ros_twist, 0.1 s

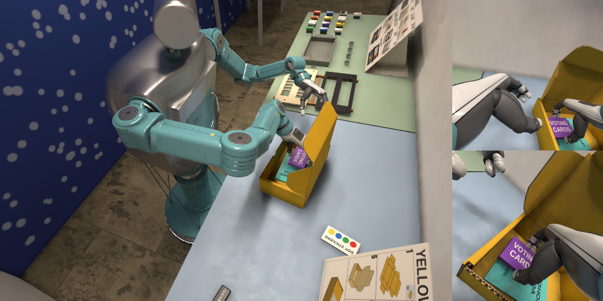R 513 39 825, 2 0 -100, 99 -12 2, 54, tips 14 12 124, 21 81 126, 4 82 126. L 517 180 915, 5 -85 -53, -100 -6 0, 50, tips 15 -14 124, 21 -79 126, 4 -79 125. Base. Camera 577 -598 1590, -33 57 -75, 91 39 -11

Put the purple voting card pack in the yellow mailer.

right_twist: {linear: {x: 0.004, y: 0.001, z: -0.017}, angular: {x: 0.00, y: 0.00, z: 0.00}}
right_gripper: {position: 0.040}
right_thumb: {thumb_x: 0.000, thumb_y: 0.000, thumb_z: 0.000}
right_index: {index_x: 0.000, index_y: 0.000, index_z: 0.000}
right_middle: {middle_x: 0.000, middle_y: 0.000, middle_z: 0.000}
left_twist: {linear: {x: 0.000, y: 0.000, z: 0.000}, angular: {x: 0.00, y: 0.00, z: 0.00}}
left_gripper: {position: 0.049}
left_thumb: {thumb_x: 0.000, thumb_y: 0.000, thumb_z: 0.000}
left_index: {index_x: 0.000, index_y: 0.000, index_z: 0.000}
left_middle: {middle_x: 0.000, middle_y: 0.000, middle_z: 0.000}
cmd_vel: {linear: {x: 0.000, y: 0.000}, angular: {z: 0.00}}
